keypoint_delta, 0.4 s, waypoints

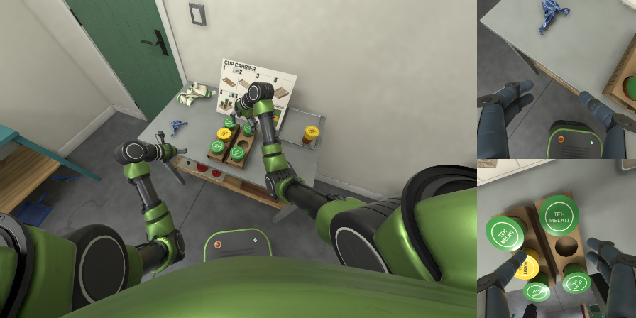R 24 614 545, 0 100 0, 85 0 -53, 93, tips 0 -56 145, 12 54 147, -12 54 147. L -301 636 398, -8 87 49, 99 0 15, 69, tips 0 44 144, 12 -43 145, -12 -42 145. Base. Head -6 60. Camera 1536, 0 87 50, 100 0 0

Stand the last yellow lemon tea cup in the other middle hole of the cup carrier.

R667500506519500529479500469t500500500i500500500m500500500 L500500500504500501495500499t500500500i500500500m500500500 B500500500 E499500
